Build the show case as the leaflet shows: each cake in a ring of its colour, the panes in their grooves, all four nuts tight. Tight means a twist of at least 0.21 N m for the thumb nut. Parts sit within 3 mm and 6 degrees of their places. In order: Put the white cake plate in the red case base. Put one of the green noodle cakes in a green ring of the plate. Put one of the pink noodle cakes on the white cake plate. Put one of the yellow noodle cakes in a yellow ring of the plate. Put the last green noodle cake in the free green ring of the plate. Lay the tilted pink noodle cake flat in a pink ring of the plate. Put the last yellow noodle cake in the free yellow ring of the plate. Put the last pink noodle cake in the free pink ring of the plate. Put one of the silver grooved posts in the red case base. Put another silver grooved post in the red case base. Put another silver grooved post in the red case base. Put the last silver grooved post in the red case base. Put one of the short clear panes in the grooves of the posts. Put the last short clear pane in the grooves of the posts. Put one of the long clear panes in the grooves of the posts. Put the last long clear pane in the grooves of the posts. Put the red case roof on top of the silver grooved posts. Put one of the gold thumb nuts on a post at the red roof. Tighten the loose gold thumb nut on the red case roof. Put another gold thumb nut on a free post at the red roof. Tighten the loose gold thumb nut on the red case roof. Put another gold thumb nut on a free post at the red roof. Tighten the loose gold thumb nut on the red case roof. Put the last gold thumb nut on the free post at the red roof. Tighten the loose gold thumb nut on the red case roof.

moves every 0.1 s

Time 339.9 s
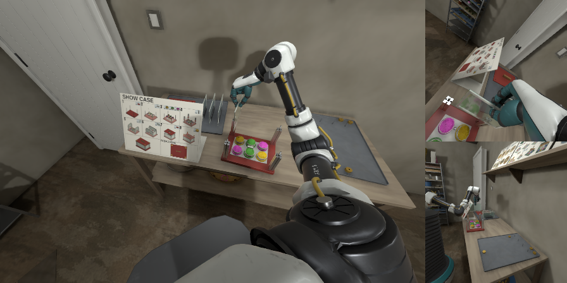C549 R524591383499600501407499536000t515539624i524553626m507554626r490541559l478541553e573592319

R487509489500496500500t502507498i499495498r500501499
R495506495500498500500
hold
hold
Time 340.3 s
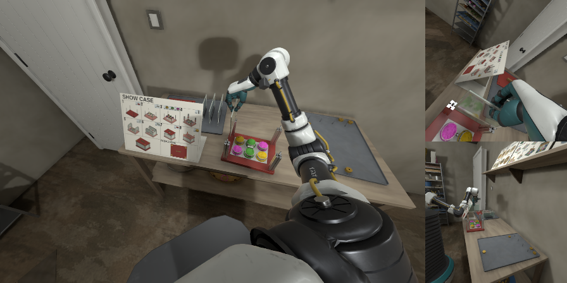C549 R521595380499600501405499532000t516539624i524553626m507554626r490542558l478541553e573595318

hold
R500504500499502504500
R502511501499503507500
R502514500499503506500
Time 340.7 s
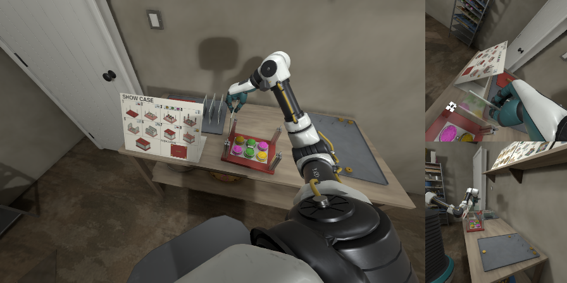C549 R521597381494600500406495534000t516539624i524553626m507554626r490542558l478541553e577594315

R501512498
R499507498
hold
hold
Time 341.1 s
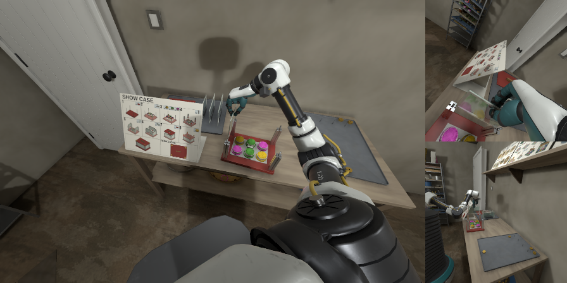C549 R521601381492600500407492536000t516539624i524553626m507554626r490542558l478541553e579595313

hold
hold
hold
hold
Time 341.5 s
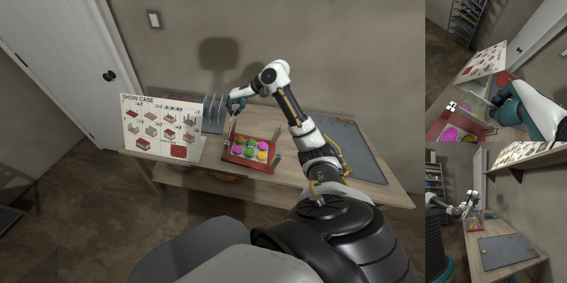C549 R521601381492600500407492536000t516539624i524553626m507554626r490542558l478541553e579595313

R499500498
R499501498501500499500
R499502499
R499501499
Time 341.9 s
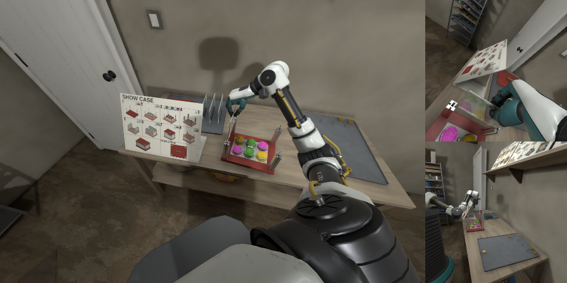C549 R521602381493600501407493536000t516539624i524553626m507554626r490542558l478541553e579595313

R499502499
R499502499
R500501499
R500500500
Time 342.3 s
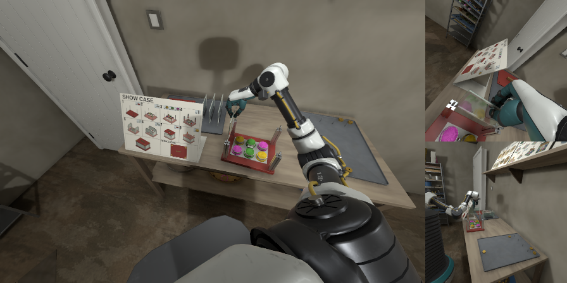C549 R521603381493600501407493536000t516539624i524553626m507554626r490542558l478541553e580596312

R500499499501500500500
R499499497502500500500
R498500496503500499500
R498500495503500499500
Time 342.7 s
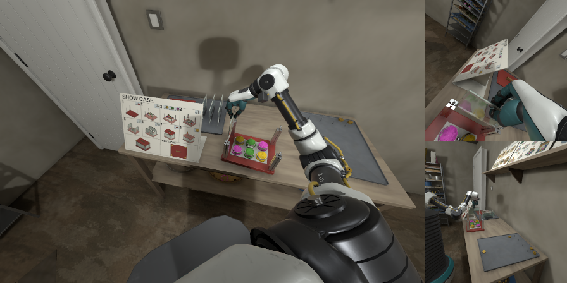C549 R521604380493600504407492535000t516539624i524553626m507554626r490542558l478541553e581596311

R498500496
R499499498501500500500
R499499499
hold
